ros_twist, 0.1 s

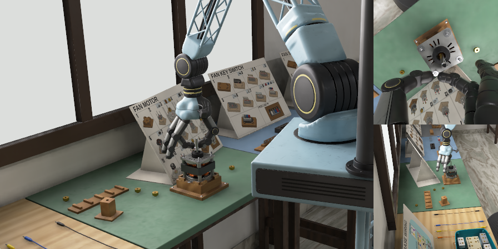R 552 -308 931, 0 0 -100, 75 66 0, 7, tips 0 -17 158, 30 100 174, 0 14 160, -30 100 174. Base. Camera -184 1257 1524, 42 -86 -29, -90 -42 -6

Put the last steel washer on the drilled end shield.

twist: {linear: {x: 0.001, y: 0.004, z: -0.011}, angular: {x: 0.00, y: 0.00, z: 0.00}}
gripper: {position: 0.000}
thumb: {thumb_x: 0.000, thumb_y: 0.000, thumb_z: 0.000}
index: {index_x: 0.000, index_y: 0.000, index_z: 0.000}
middle: {middle_x: 0.000, middle_y: 0.000, middle_z: 0.000}
ring: {ring_x: 0.000, ring_y: 0.000, ring_z: 0.000}
cmd_vel: {linear: {x: 0.000, y: 0.000}, angular: {z: 0.00}}
